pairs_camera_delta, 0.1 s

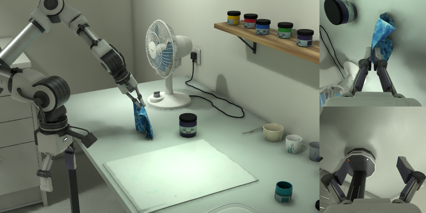R -241 174 1098, 1 93 37, -33 35 -87, 96. L -76 -9 1832, 50 75 44, -83 56 -2, 3. Camera 806, -2 -93 -37

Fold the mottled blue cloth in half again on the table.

R: position x=+0 y=+0 z=+0 rotation rx=+0.1 ry=+0.0 rz=+0.0 | L: position x=-27 y=+18 z=+0 rotation rx=+0.0 ry=-0.1 rz=+0.2 grip=+2
